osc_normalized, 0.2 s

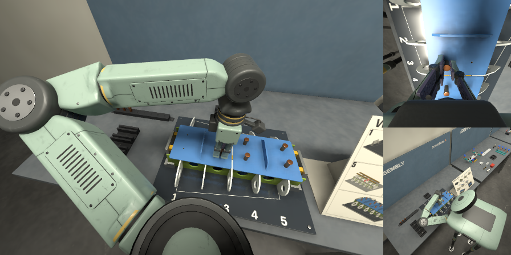R 479 -92 96, 0 0 -100, 98 -19 0, 12. Base. Head 0 49. Camera 233 0 483, 66 0 -75, 0 -100 0

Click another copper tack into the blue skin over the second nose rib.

[0.000, 0.000, -0.007, 0.000, 0.000, 0.000, 1.00, 0.000, 0.000, 0.000, 0.000, 0.000]
